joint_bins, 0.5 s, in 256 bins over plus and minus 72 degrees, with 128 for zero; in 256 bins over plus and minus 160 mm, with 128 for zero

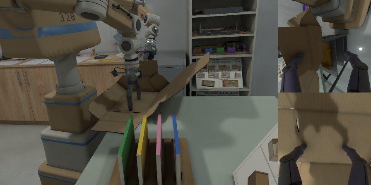R joints 83 -9 -114 77 -66 -2 82, 338 -27 818, 0 0 -100, -8 100 0, 100, tips 0 -59 147, 0 58 147. L joints 72 65 -102 113 -37 9 46, 312 217 877, 4 -64 -77, -5 77 -64, 112, tips 0 64 147, 0 -65 147. Torso joints 541. Base. Camera 683 -842 1169, -35 88 -33, 94 34 -7

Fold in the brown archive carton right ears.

128 128 128 128 128 128 128 214 128 128 127 128 128 127 164 118 130 145 73 117 173 166 128 120 128 128 143 128 129 128 128 128
